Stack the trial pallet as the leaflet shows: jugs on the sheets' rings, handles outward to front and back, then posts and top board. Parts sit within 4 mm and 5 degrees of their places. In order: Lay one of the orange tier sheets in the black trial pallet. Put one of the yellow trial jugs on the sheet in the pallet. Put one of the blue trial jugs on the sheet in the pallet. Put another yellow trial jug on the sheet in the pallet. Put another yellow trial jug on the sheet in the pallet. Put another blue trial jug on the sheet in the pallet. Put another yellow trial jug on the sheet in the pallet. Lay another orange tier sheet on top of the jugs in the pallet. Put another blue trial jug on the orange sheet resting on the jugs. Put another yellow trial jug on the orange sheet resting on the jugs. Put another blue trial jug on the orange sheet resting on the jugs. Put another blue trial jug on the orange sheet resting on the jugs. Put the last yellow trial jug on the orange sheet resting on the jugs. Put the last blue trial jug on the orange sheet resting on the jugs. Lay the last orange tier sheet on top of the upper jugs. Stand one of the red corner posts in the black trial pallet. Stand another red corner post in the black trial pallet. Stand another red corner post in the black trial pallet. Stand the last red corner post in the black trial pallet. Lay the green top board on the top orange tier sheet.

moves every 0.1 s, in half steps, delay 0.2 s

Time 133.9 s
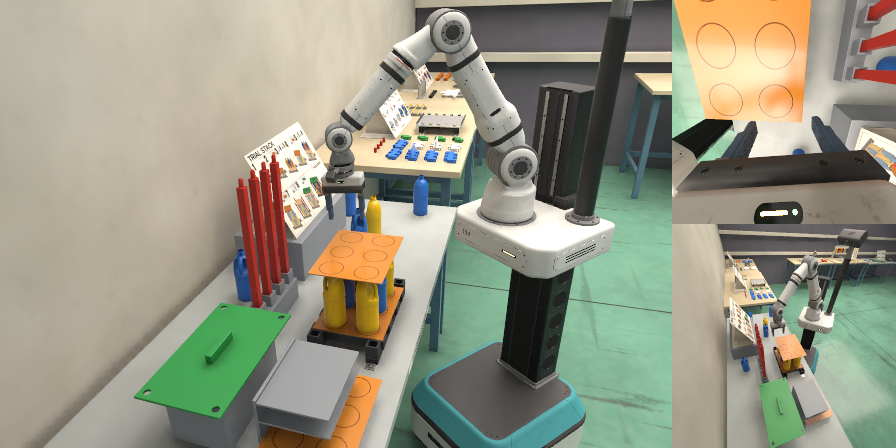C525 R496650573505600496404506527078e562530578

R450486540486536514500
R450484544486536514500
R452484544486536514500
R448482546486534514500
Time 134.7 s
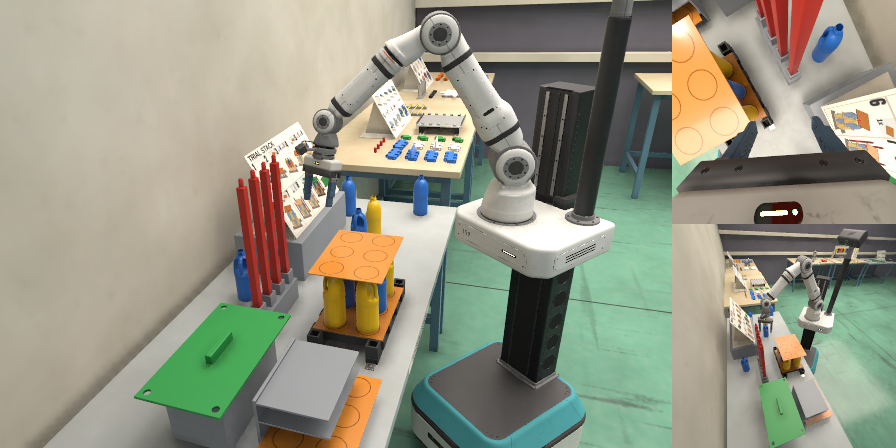C525 R473644590480596480430500571078e558532590

R410528510
R408532502
R406534496500498500500
R408534486500492502500
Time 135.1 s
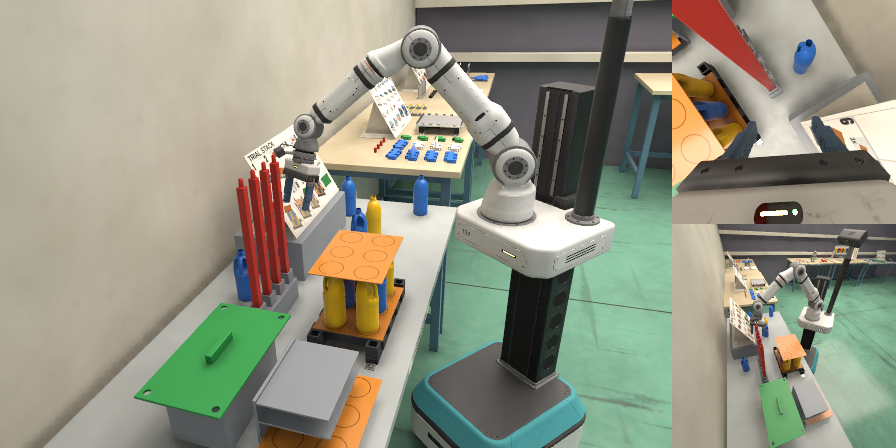C525 R457649593478595480433500574078e548540592

R410534476500484502500
R414534466500480502500
R418536462500476500500
R428534460500472500500
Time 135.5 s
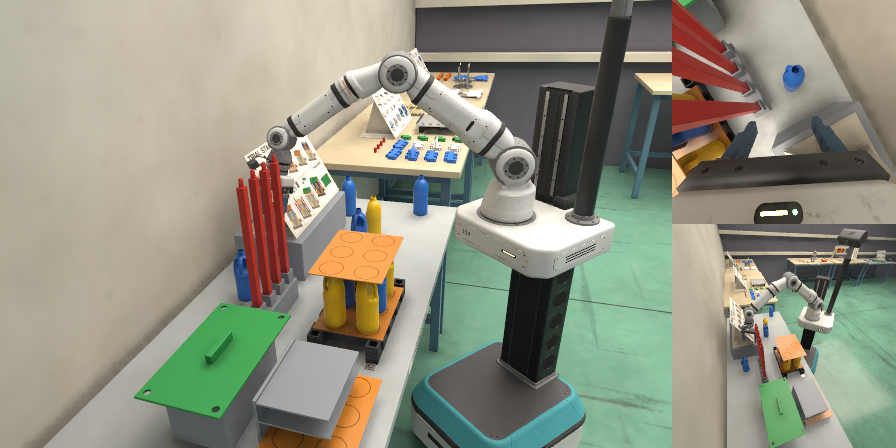C525 R436657588480595478426500567078e530559592

R438530462498468502500
R448526462498464502500
R456526466500464502500
R468528474500470502500
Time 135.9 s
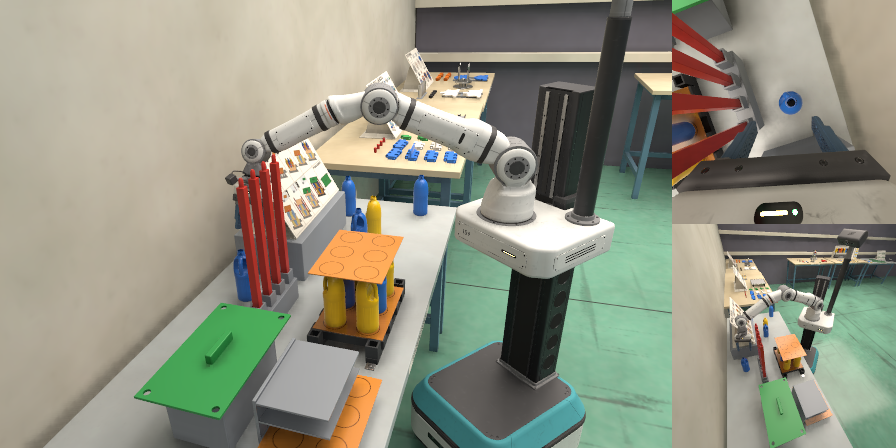C525 R424663581485595474415501552078e522574590

R482530484500478502500
R492526490500484500500
R496520494500490500500
R498512498
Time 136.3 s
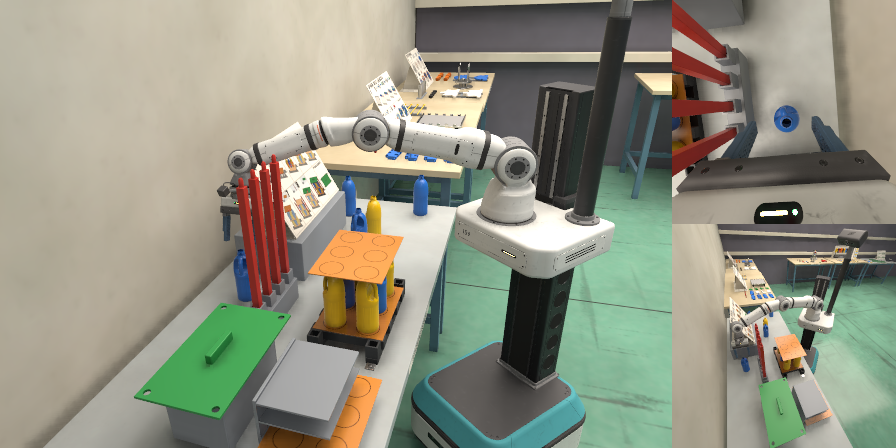C525 R418669576490595471405500533078e515595588

hold
hold
hold
R500506500500498500500
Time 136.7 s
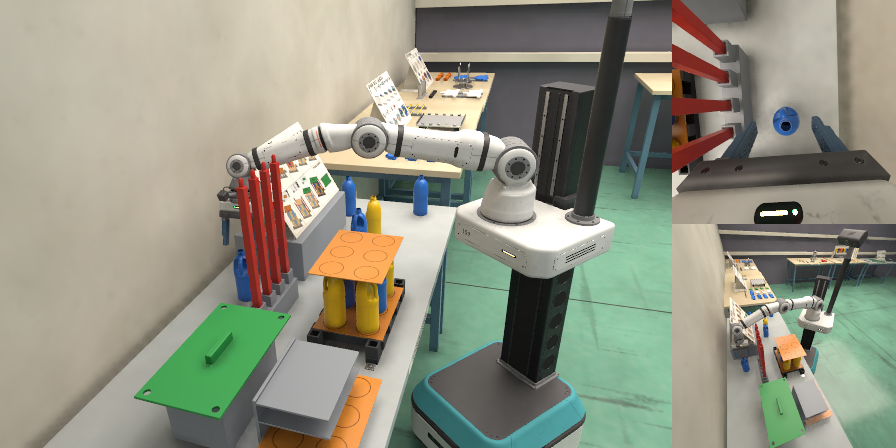C525 R418671576491595471405500531078e514597588

R500514502500496500500
R500524502500496500500
R498532502500496500500
R498546502500496500500
R498556502
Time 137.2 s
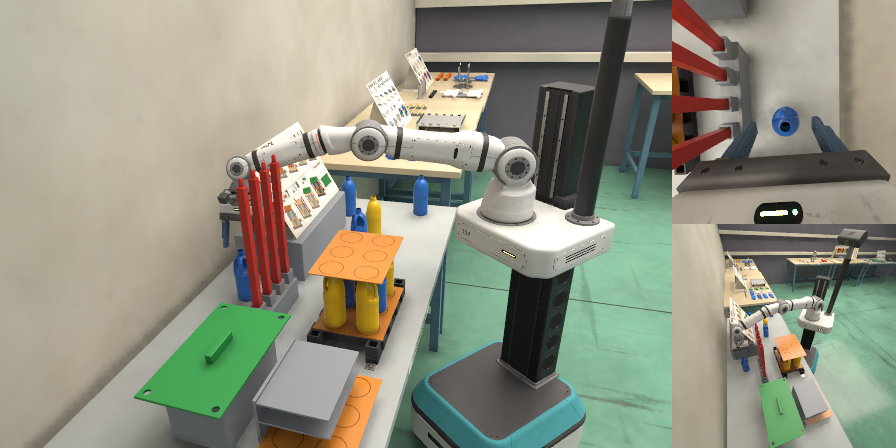C525 R418673576491595471404500529078e514599588

R500558500
R500556500
R500548500
R500540500
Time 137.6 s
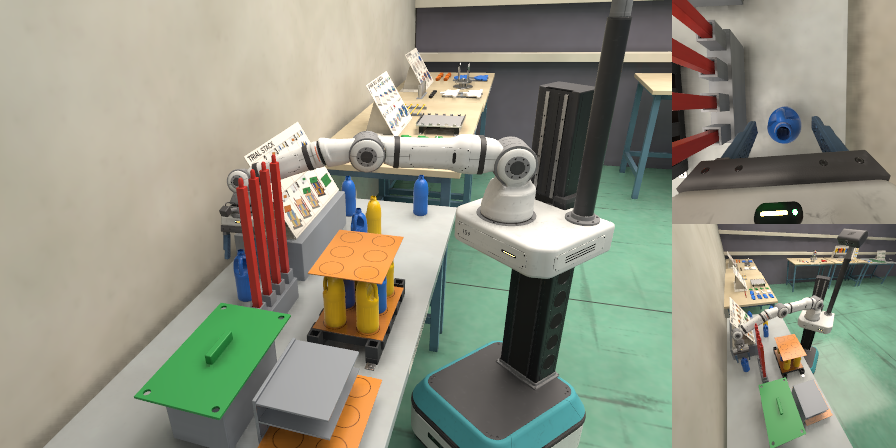C525 R417684577492595471404500527078e512608588

R500526500
R500516500
hold
hold
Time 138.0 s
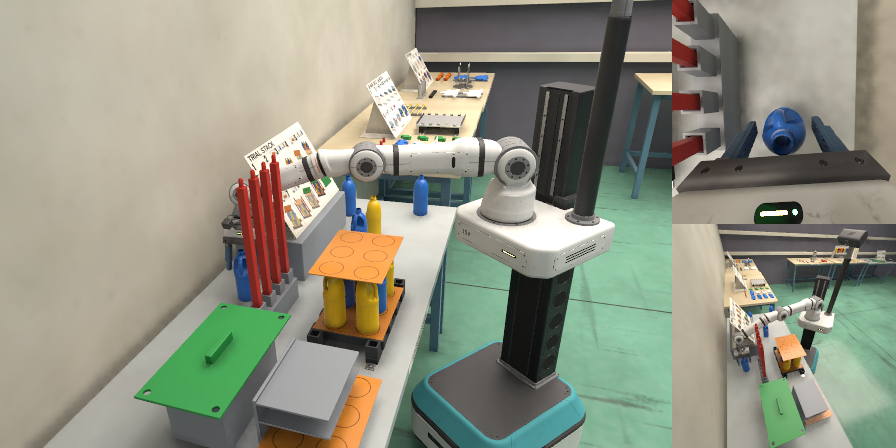C525 R417693577492595471404500527078e512615588

hold
R500500500500500500495
hold
hold
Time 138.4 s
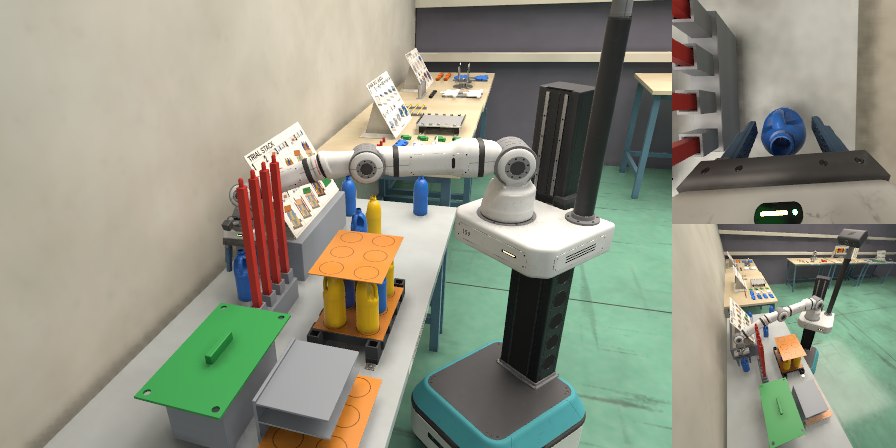C525 R417693577492595471404500527078e512615588

R502498500500500500495
hold
R500498500500500500495
hold
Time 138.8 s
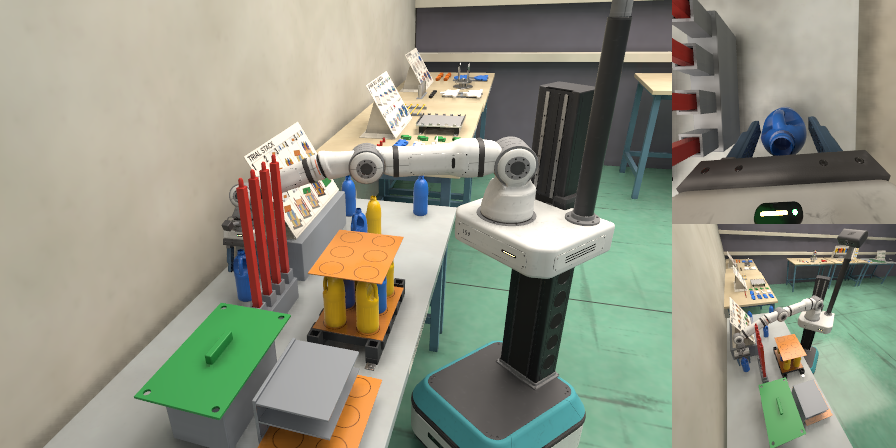C525 R418693577492595471404500527069e512615588

R500500502500500500495
hold
R500500500500500500495
hold
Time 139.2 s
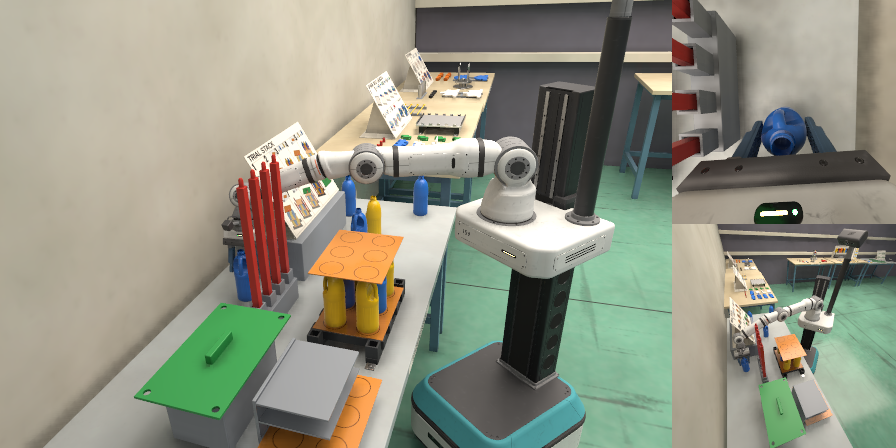C525 R417693577492595471404500527059e512615588

hold
R500500500500500500495
hold
R500500500500500500505
hold
R500500500500500500505
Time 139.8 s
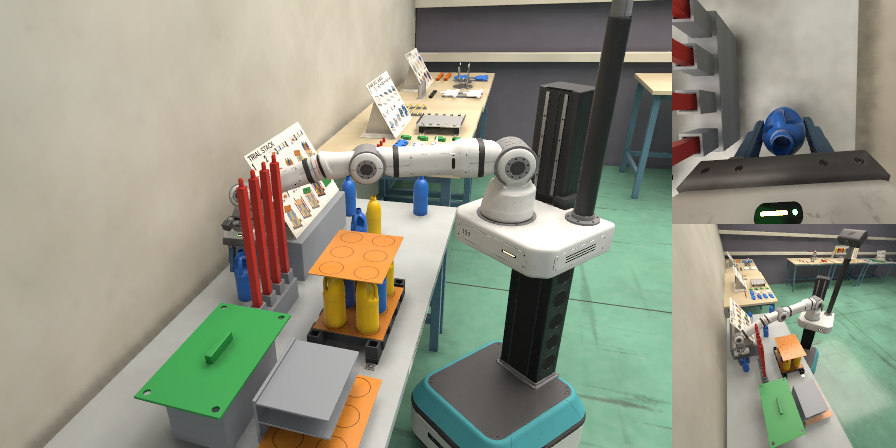C525 R417693577492595471404500527055e512616588

R500496500
R500490500
R500476500
R502462500
R502446500
R502432500
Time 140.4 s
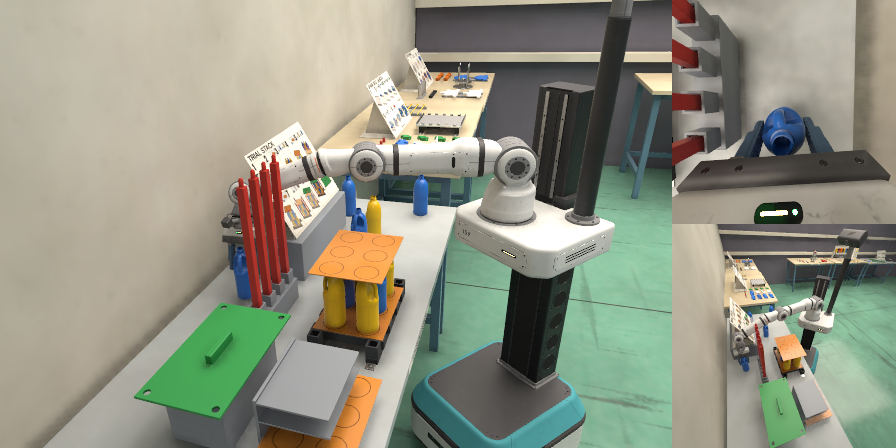C525 R417690577492595471404500527055e512614588

R504422502500506500500
R512416506500516500500
R520418514500526500500
R528428520500532500500
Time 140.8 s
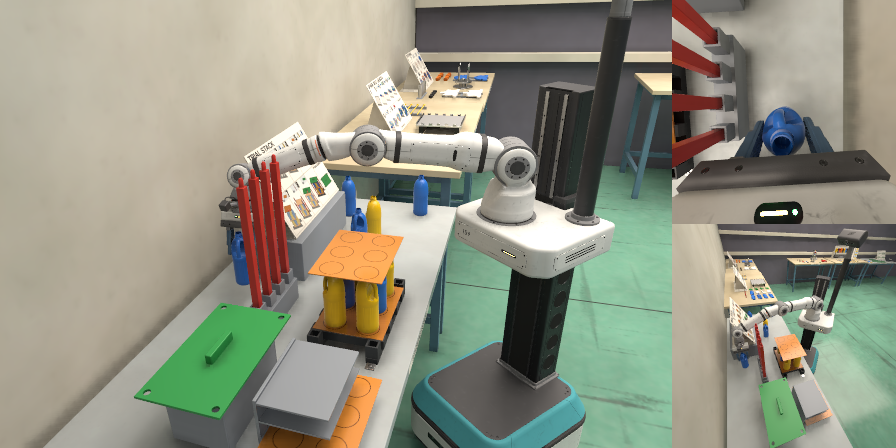C525 R418676577491595471405500530055e513602588

R536442526500536500500
R542452530500536500500
R550458534500534500500
R560460532500528498500
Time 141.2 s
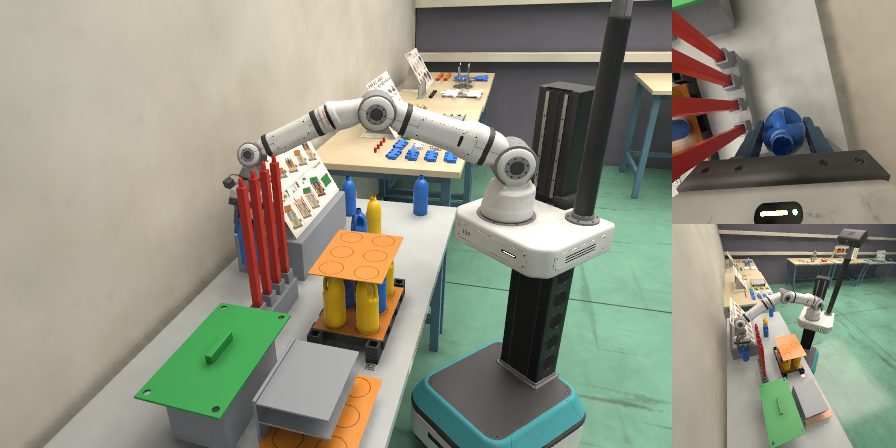C525 R424662581484595474414500552055e520579589

R568460530500524498500
R572462530500522498500
R574464528500518500500
R576462522500512500500
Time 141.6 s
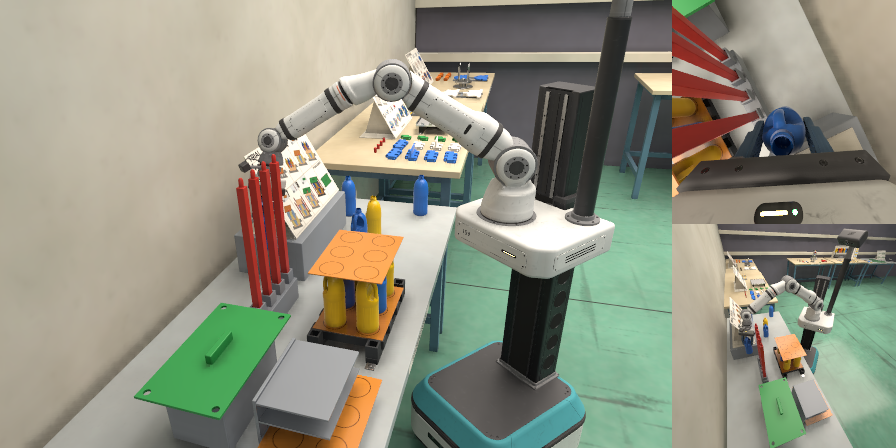C525 R439653588479595478428500569055e533556592

R578458510
R580454498500498498500
R580452492500494498500
R580452488500494498500
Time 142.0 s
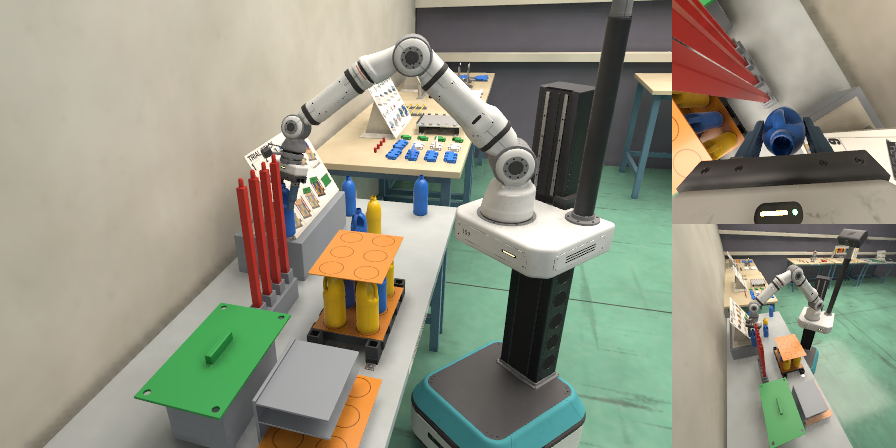C525 R453646591477595479432500573055e543545592

R576454486500492498500
R568458482500486498500
R554466474500478500500
R540476466500470500500
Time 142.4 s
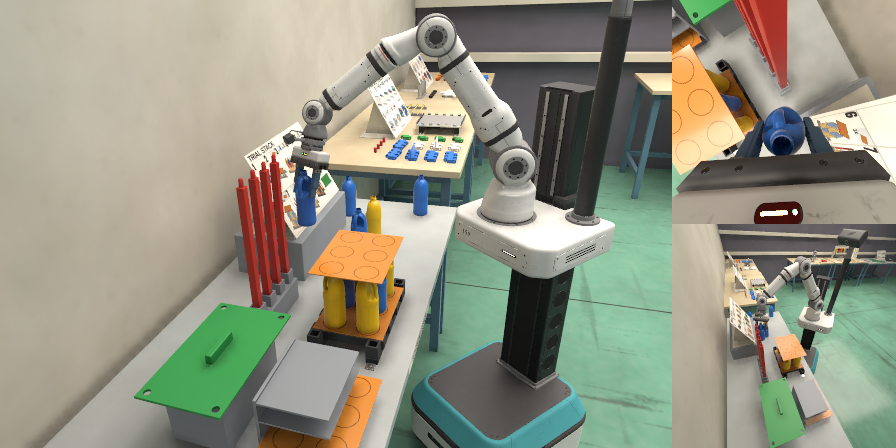C525 R469637588479595478428500569055e557533590

R532484460500464498500
R530486460500462498500
R532486460500460500500
R532484462498460500500
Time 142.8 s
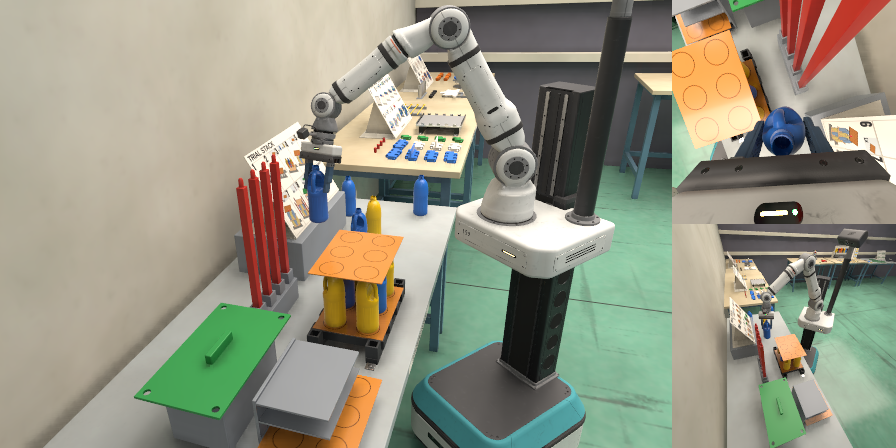C525 R477632582484595474415500552055e565528588

R530484462498462500500
R530484462500462498500
R530484462500462498500
R530486462500462500500
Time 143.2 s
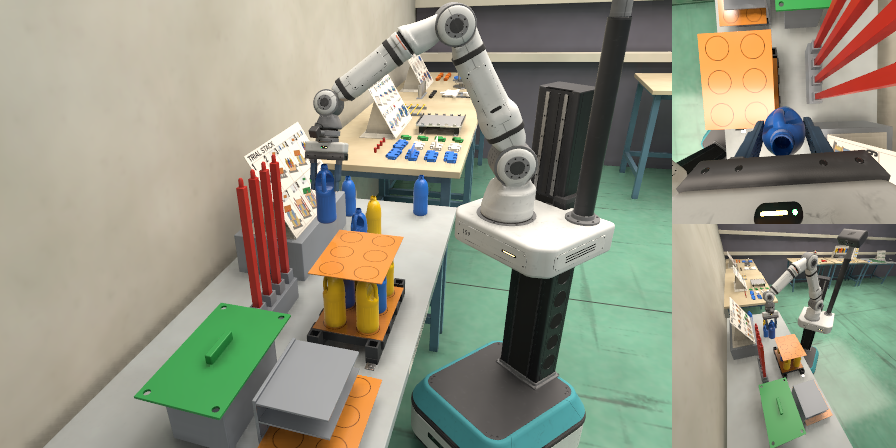C525 R484628573493595470403500523055e569526585

R528490460500462500500
R528494452500460500500
R526498444500462500500
R526500440500462500500
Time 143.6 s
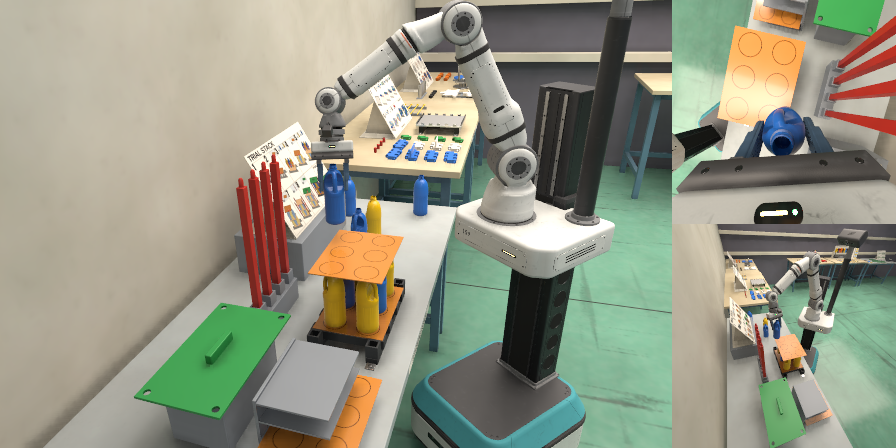C525 R490626566500595470400500499055e570525583

R526500438498462500500
R526500440498462498500
R524500440500462498500
R522500440500462500500
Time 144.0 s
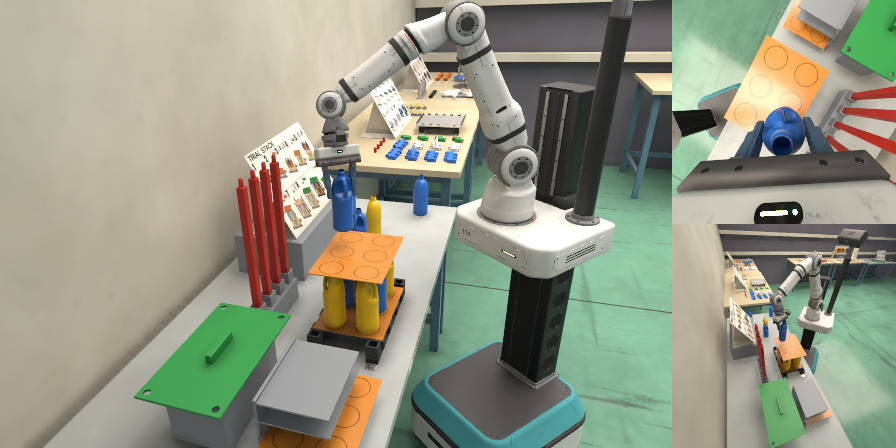C525 R495626552510595471405500468055e570525577

R522500440500462500500
R524502440500462500500
R524502440498462500500
R522502440498462500500
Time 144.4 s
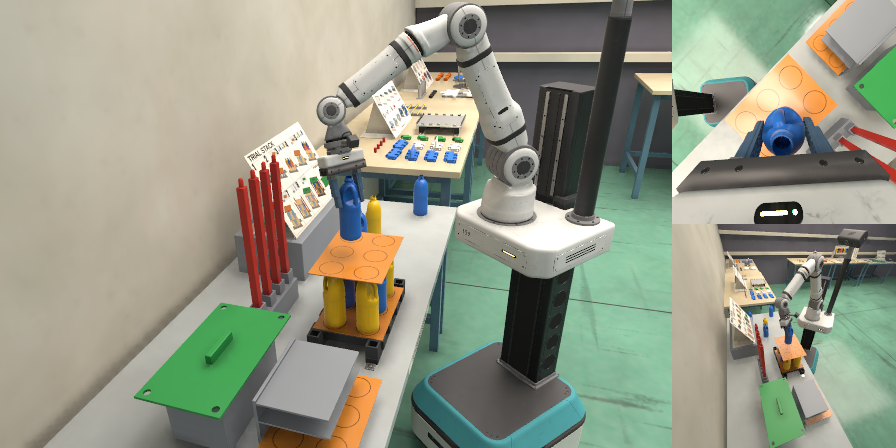C525 R499626541517595475416501446055e570526573

R522502442500462500500
R522502440500462500500
R520508442500464500500
R518520448500468498500
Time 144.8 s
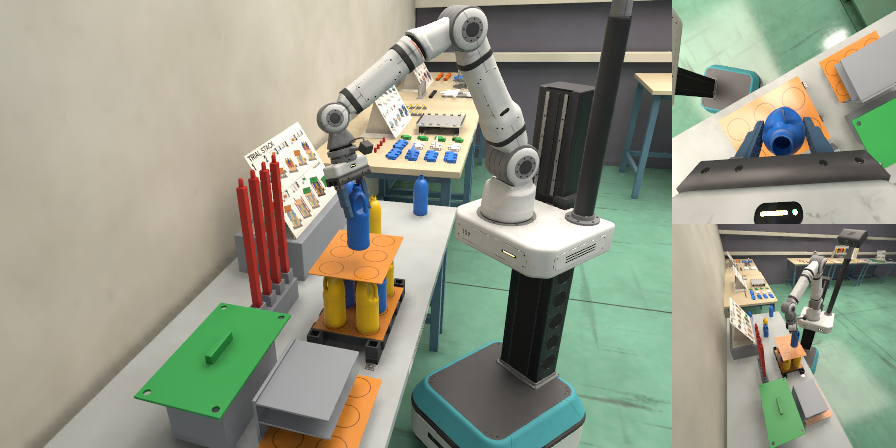C525 R504627527523595481436500423055e568528566

R512532462498476498500
R506538476498484500500
R504534488
R504526496500498500500
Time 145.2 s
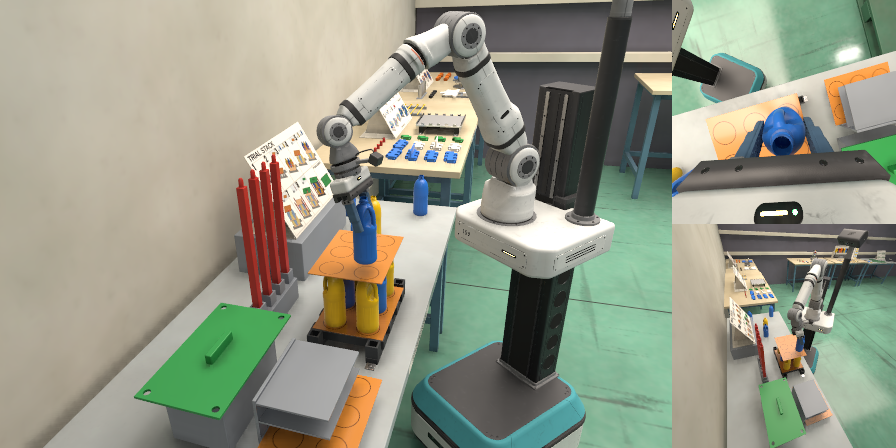C525 R507632519527595485450501413055e566530561

R502514500
hold
hold
R500500500
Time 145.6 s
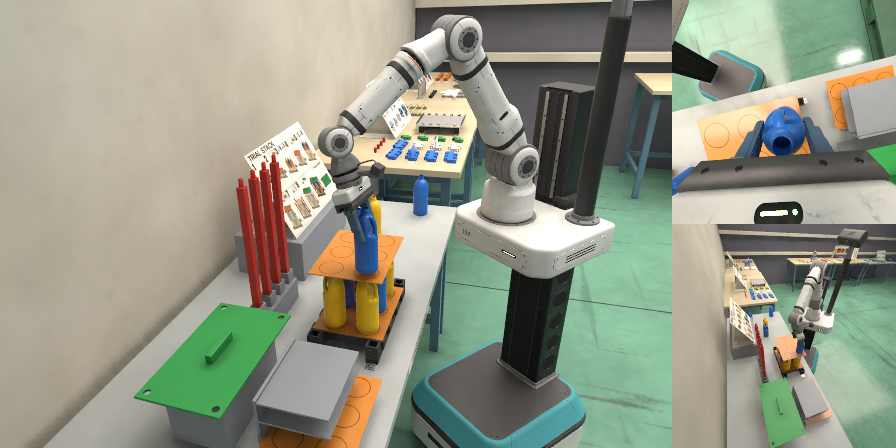C525 R507637518527595485452500412055e563532559

hold
R500502500
R500504502
R500506502
R502510502
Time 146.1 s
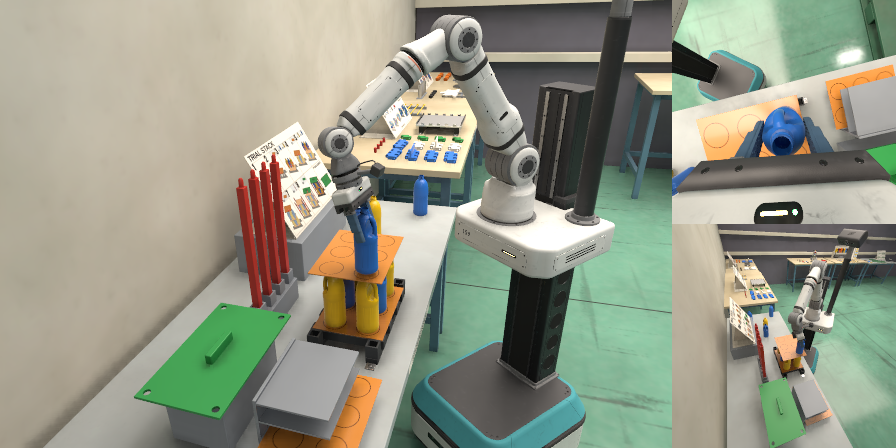C525 R507637518527595485452500412055e563532559

R502510502
R500508500
R500504500500498502516
hold
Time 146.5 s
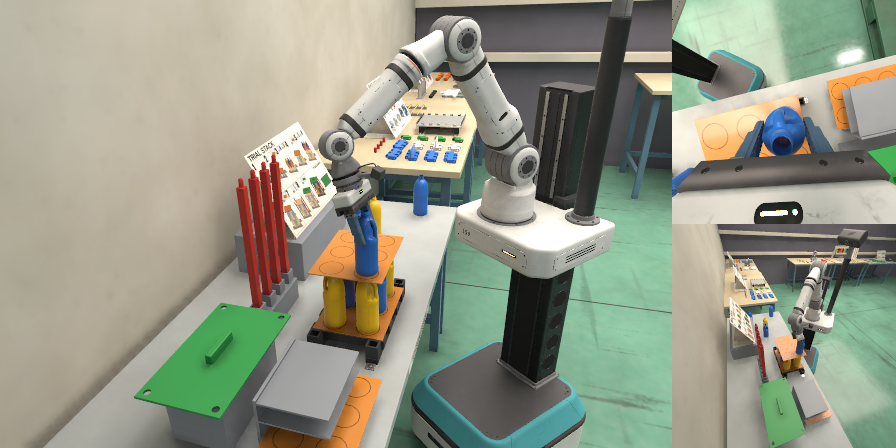C525 R508639518527595485452500412055e563532559

R500502500500500500500
hold
hold
hold
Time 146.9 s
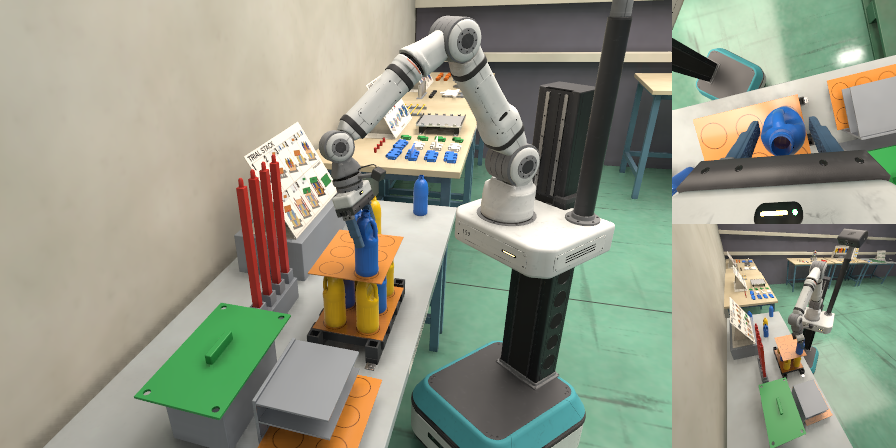C525 R507639518527595486453500412071e562533559

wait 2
R500490500
R500478500
R500460500
R502444500
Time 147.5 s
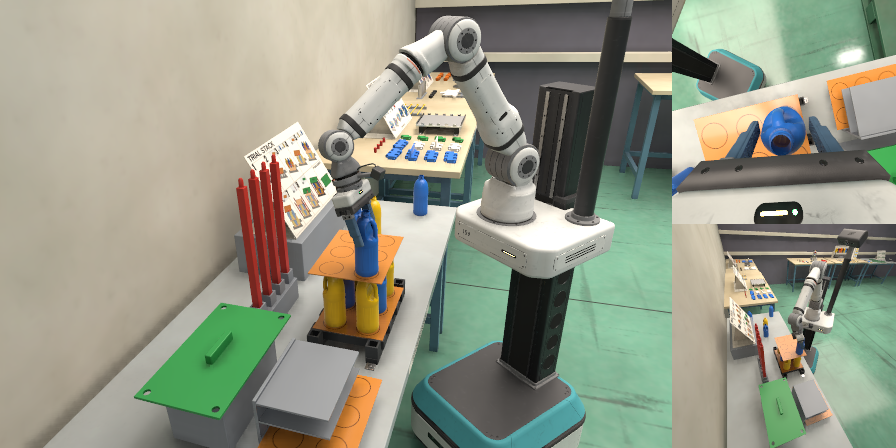C525 R507638518527595486453500412071e563533559

R502426500
R502416504500502500500
R498422522500508500500
R494438546500516500500
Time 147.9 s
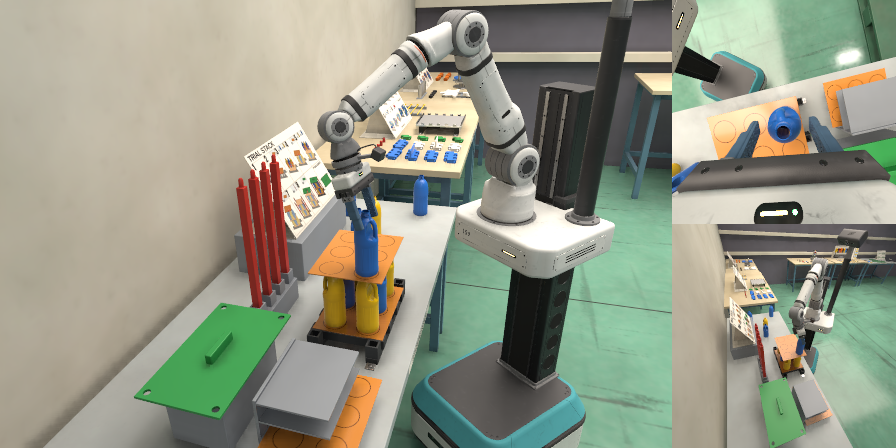C525 R508626518527595485452500412071e567530561

R488458574500526500500
R488476592500534500504
R490492600500536498500
R494500600500536498500
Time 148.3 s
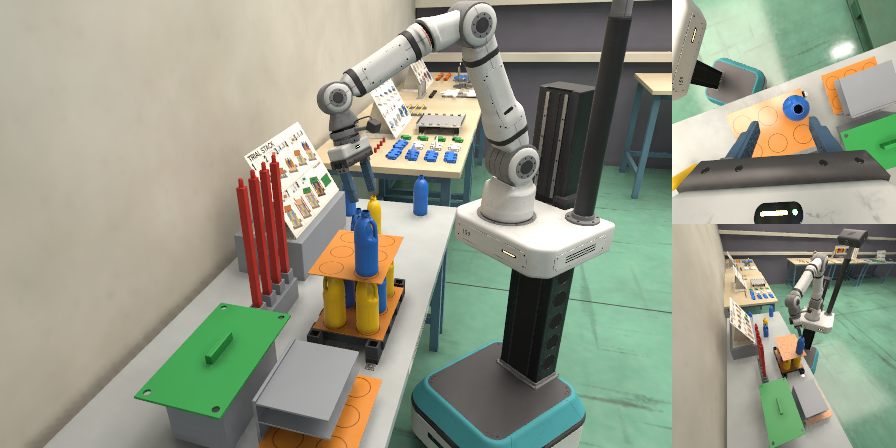C525 R506614529524595482440500420071e573525567

R500508600500536500500
R504512602500536500500
R508516602500536500500
R506516600500536500500
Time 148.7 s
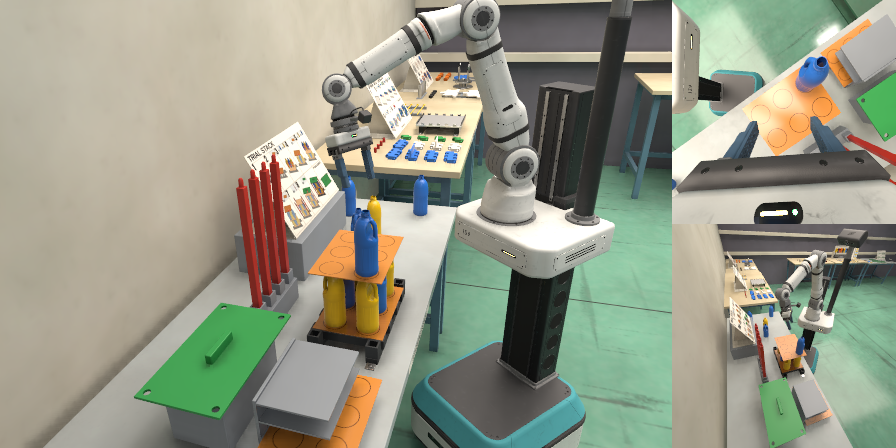C525 R505615550519595475422499438075e578522576

R506516600500536500500
R504516600500536500500
R504514602500536498500
R506512602500536498500
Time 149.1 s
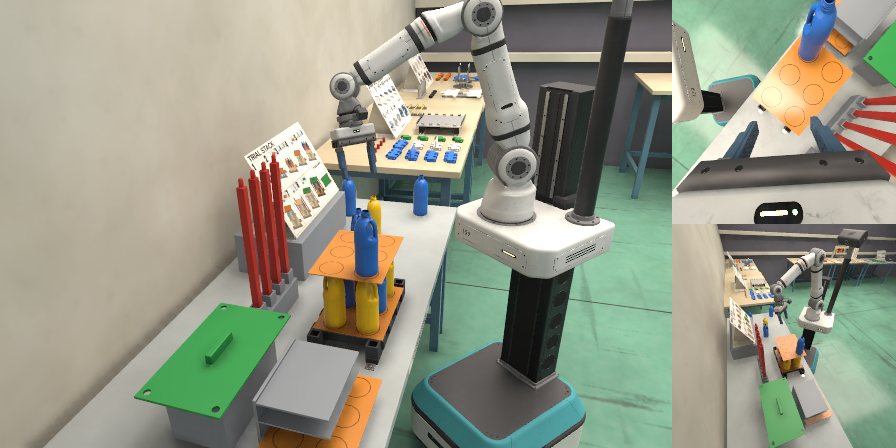C525 R507618571512595470408499461075e582521583

R506514602500536500500
R506516600500536500500
R506518600500536500500
R506520602500536500500
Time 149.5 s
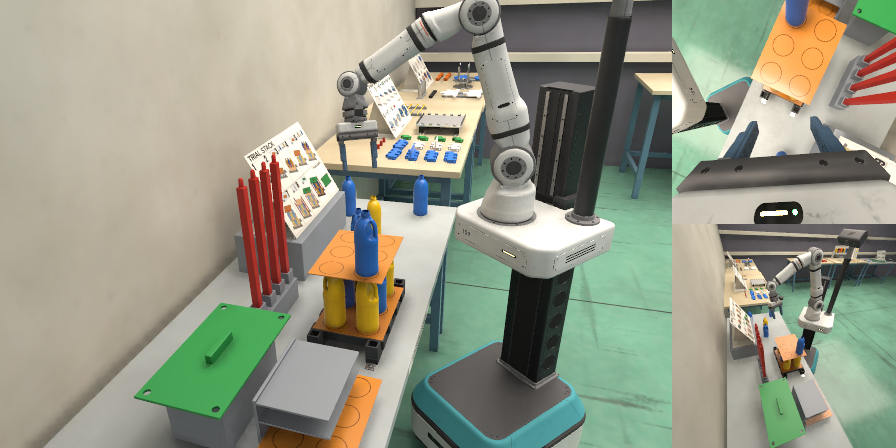C525 R508621592504594467401499486075e584521589

R504518604500536500500
R502516604500536498500
R498516604500536498500
R496518604502536500500
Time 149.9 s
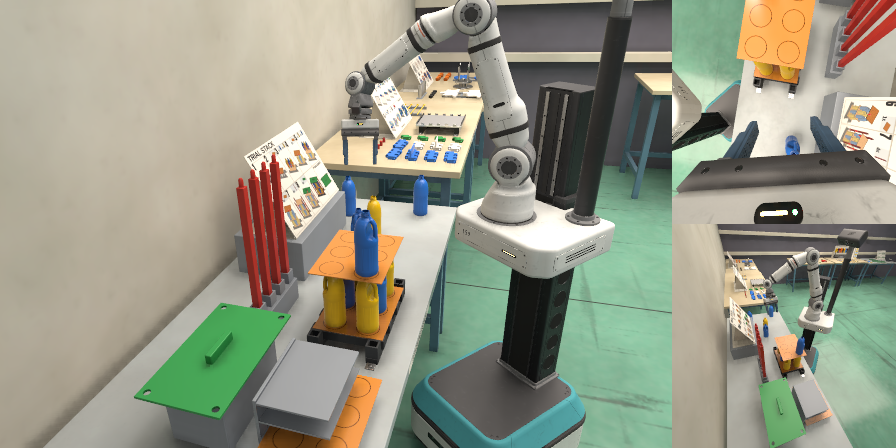C525 R509624613496594466401500512075e583522596

R494522604502534500500
R490524602500534500500
R488526600500534502500
R486526602500534502500
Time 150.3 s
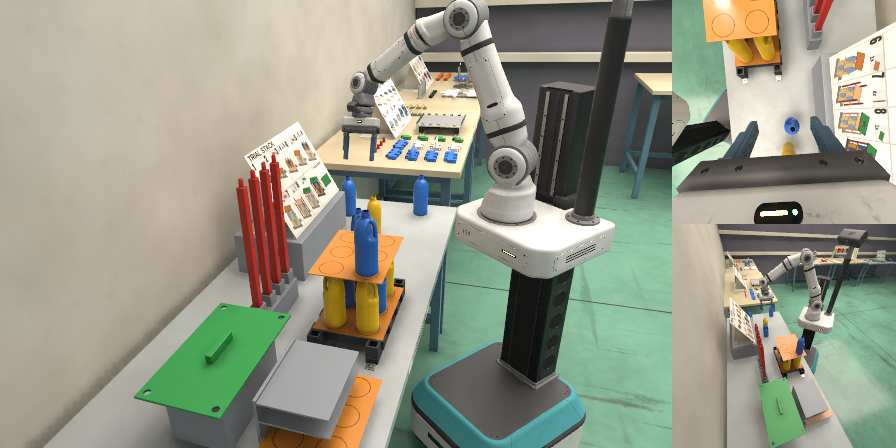C525 R508629637487594468408500539075e579526608

R488524604500534502500
R488526606500534500500
R490528604500534500500
R490528602502534500500
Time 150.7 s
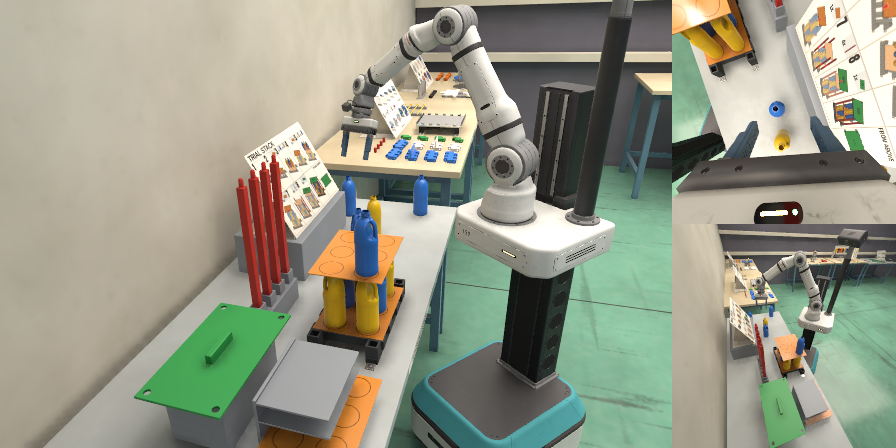C525 R506634656479593471419500558075e575530616

R488526602502534502500
R488524602500534502500
R488524602500534502500
R490524602500534500500
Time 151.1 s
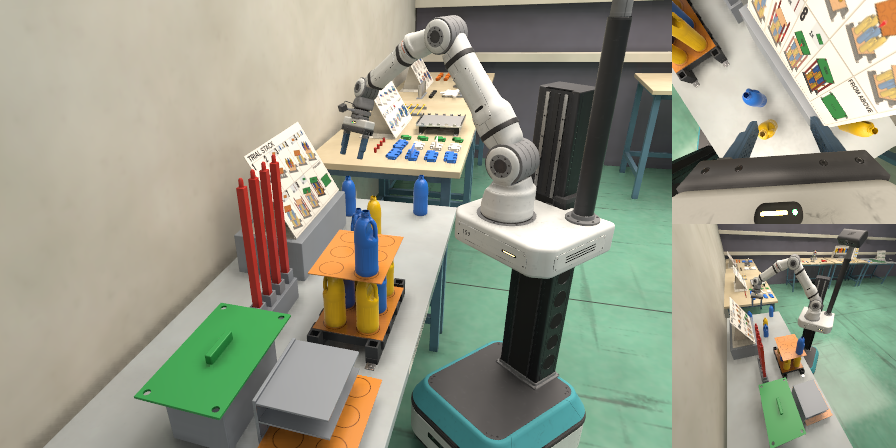C525 R503640680472593477438500578075e571539631

R490524604500534500500
R488526604500534502500
R486528602502532502500
R480530594502532500500
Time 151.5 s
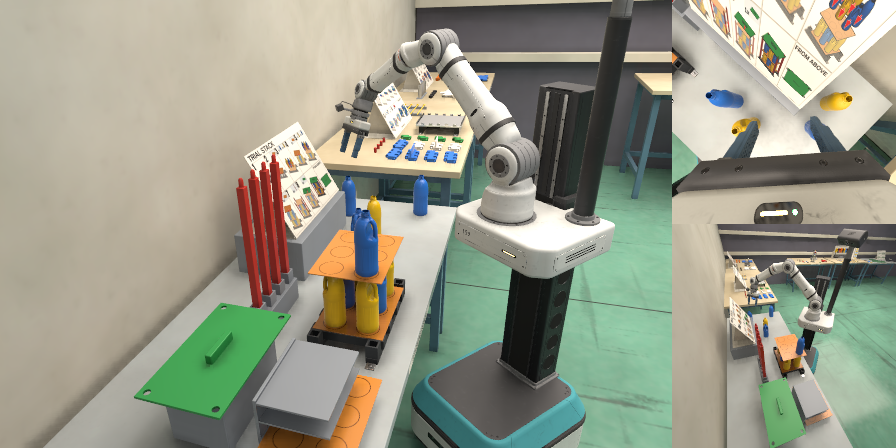C525 R501645701467593484458501591075e569549643

R460536578500528500500
R440542562500526502500
R426546552502524502500
R420548546502522500500
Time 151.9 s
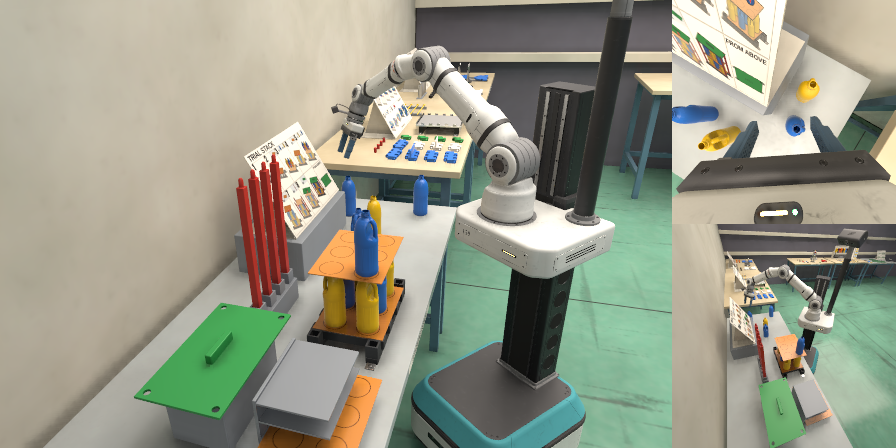C525 R496651717464593490476501597075e566559651

R422552540502518500500
R428556530502514500500
R444552514
R458544500500504502500
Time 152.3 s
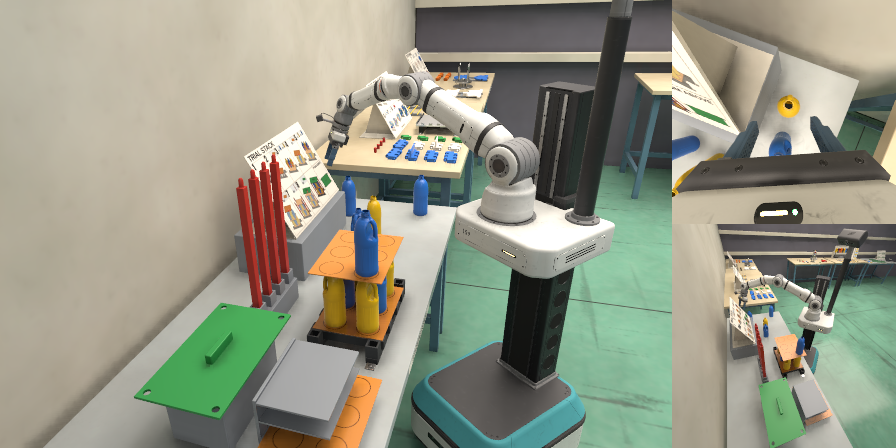C525 R479663727463593496491500600075e555584658

R472532494
R482520494
R492508498
hold
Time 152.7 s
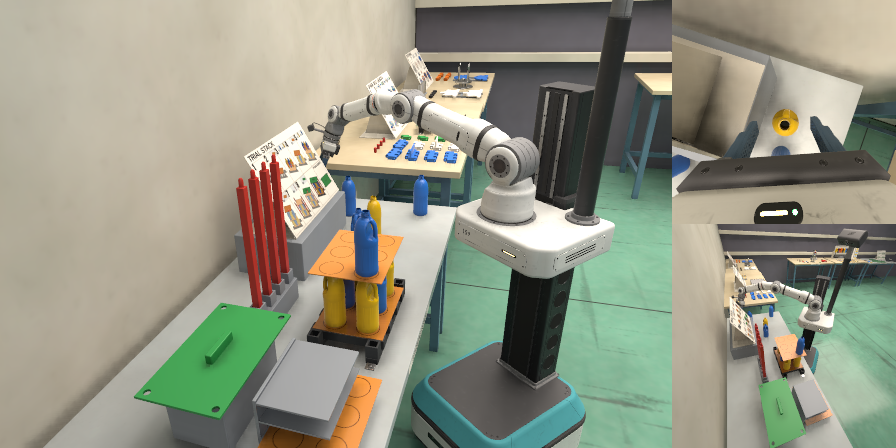C525 R473670726463593497493501600075e551593658

R500500500
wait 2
R500506500500502500500
R502512500500508500500
R502524500500512500500
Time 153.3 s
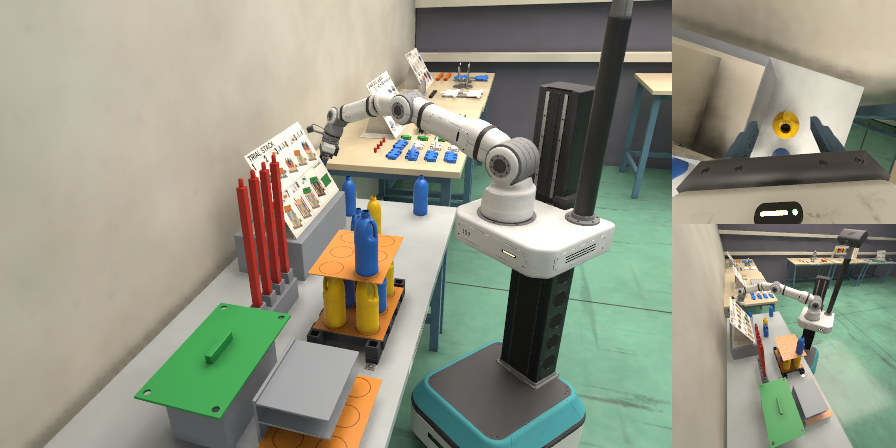C525 R472671726463593497493500600075e551594658

R502534500500516500500
R502548500
R500556502500506500500
R500560502
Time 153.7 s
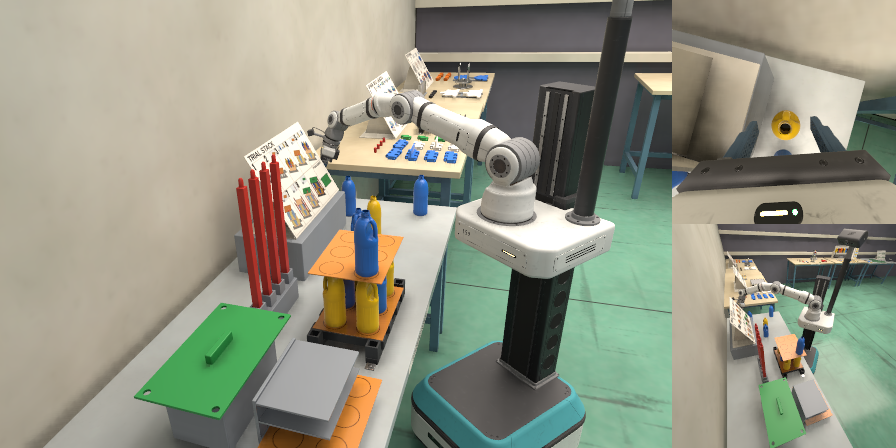C525 R472675726463593500501501600075e550594658

R498558500
R498548500
R500538500
R502526500
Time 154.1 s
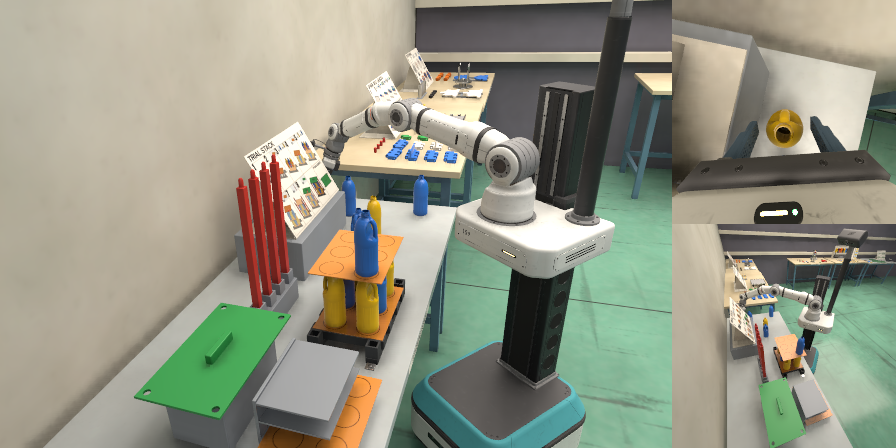C525 R472687726463593501503501600075e549601659

R500516500
R500508500
hold
hold
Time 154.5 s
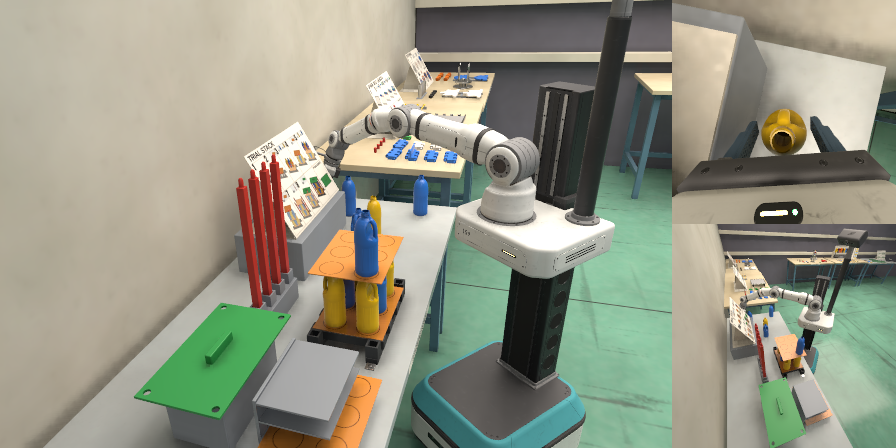C525 R472693726463593501503501600075e549605659

R500498500500500500495
hold
hold
hold
R500500500500500500495
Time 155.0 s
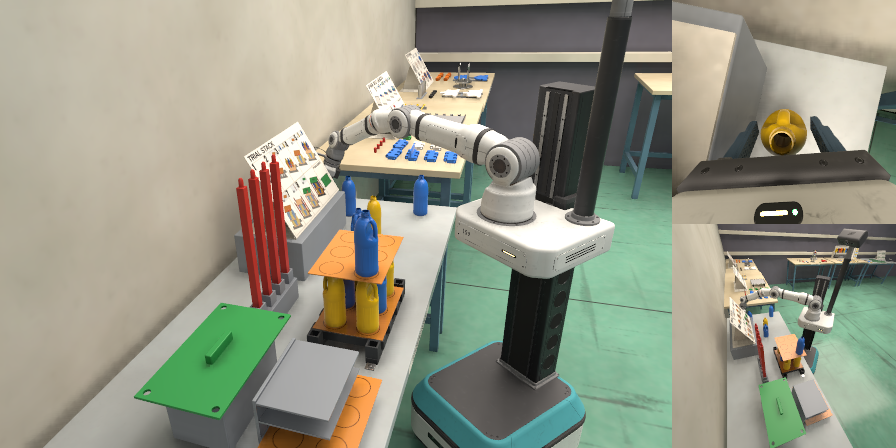C525 R472694727463593501503501600070e549606659

hold
R500500500500500500495
hold
R500500500500500500495
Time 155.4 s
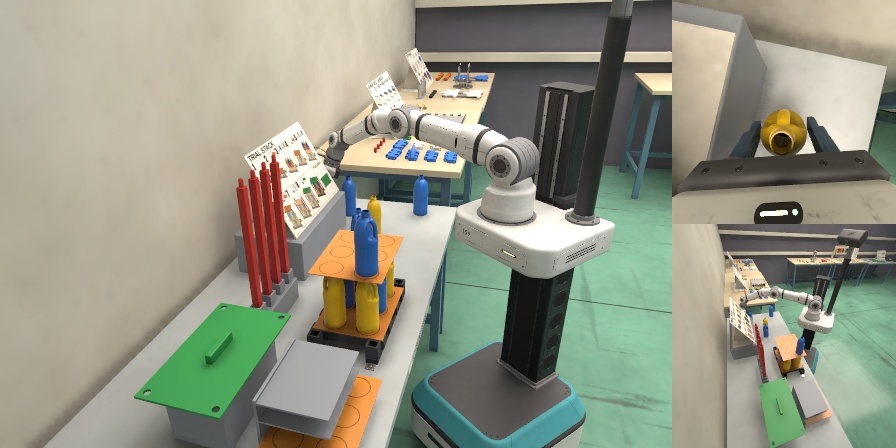C525 R472694727463593501503501600060e549606659

hold
R500500500500500500495
hold
R502500500500500500495
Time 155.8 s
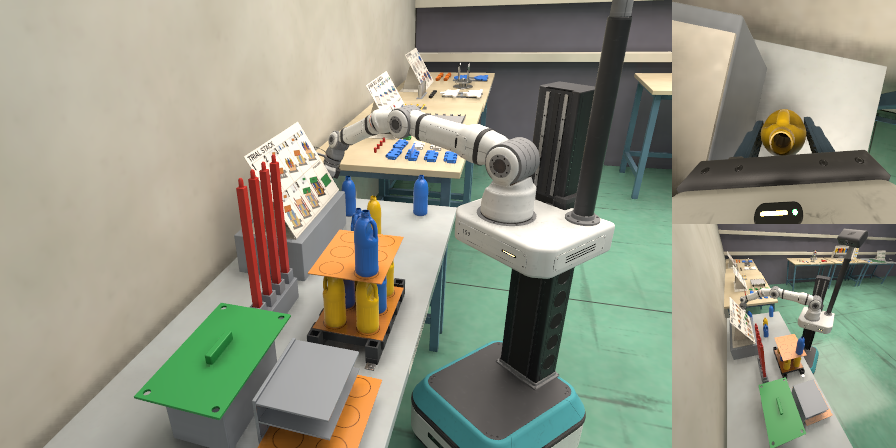C525 R472694727462593501503501600055e549606659

hold
R500500500500500500505
hold
hold
hold
